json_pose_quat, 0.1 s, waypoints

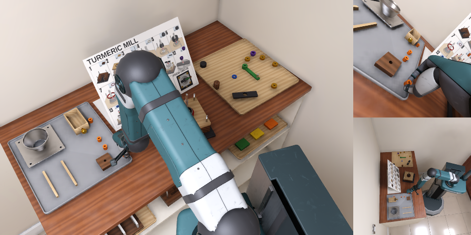R 224 -486 23, 0 0 -100, 29 -96 0, 3, tips 15 33 124, 16 58 125, 7 44 68. Base. Camera 205 178 1029, -16 -60 -78, -96 28 -1
{"arm": {"position": [0.224, -0.486, 0.023], "rotation": [0.002, -0.989, -0.148, 0.000], "gripper": 0.003, "thumb": [0.015, 0.033, 0.124], "index": [0.016, 0.058, 0.125], "middle": [0.007, 0.044, 0.068]}, "base": [0.000, 0.000, 0.000]}

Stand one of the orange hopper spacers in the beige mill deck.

{"arm": {"position": [0.224, -0.486, 0.028], "rotation": [0.002, -0.989, -0.149, -0.001], "gripper": 0.001, "thumb": [0.016, 0.042, 0.122], "index": [0.016, 0.052, 0.123], "middle": [0.007, 0.044, 0.064]}}
